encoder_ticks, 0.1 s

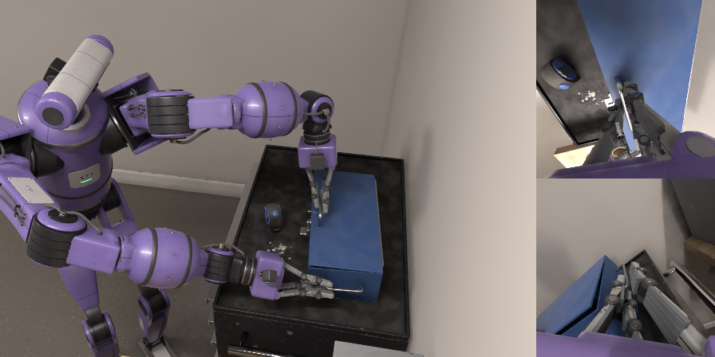R joints 123 24 -106 76 -15 -22 1, 722 326 1041, 58 77 -26, 34 -52 -78, 3. L joints 147 20 114 101 77 78 53, 544 458 1109, 24 -4 -97, 64 76 13, 8. Torso joints 430. Camera 1258 -191 1955, -64 44 -63, 56 83 0
3443,2320,846,2909,1878,1793,2063,3,3722,2275,3347,3202,2925,2939,2650,8,430

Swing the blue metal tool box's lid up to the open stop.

3443,2320,844,2909,1880,1796,2064,0,3742,2297,3333,3160,2902,2954,2675,7,430
